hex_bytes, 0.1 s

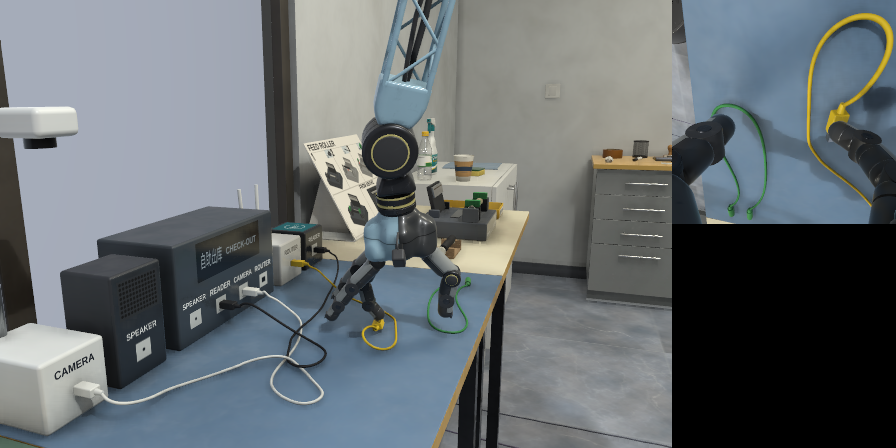R 116 336 907, 14 97 18, -98 11 20, 87, tips 0 -58 176, 30 124 157, 0 52 178, -30 124 157. Camera 382, 0 21 98, 100 1 0

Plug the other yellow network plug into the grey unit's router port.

7FD81A8048008008007AE8008008008008008008007F4800800800800
